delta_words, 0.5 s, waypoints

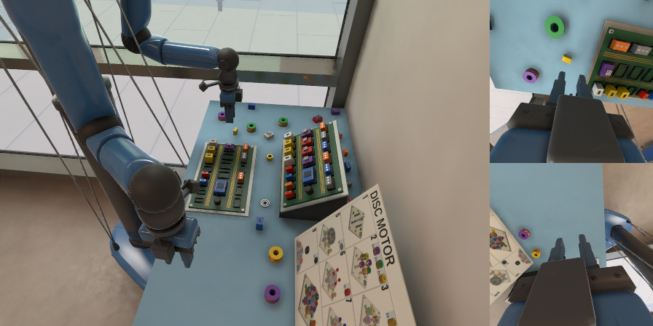R -138 571 287, 0 100 0, -98 0 20, 30. L -57 669 893, 0 100 -1, -13 -1 -99, 25. Base. Camera 761, 0 72 70, 100 0 0

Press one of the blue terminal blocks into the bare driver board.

R right 0 tipaway 0 L right 76 down 18 away 166 cw 1 B500500500
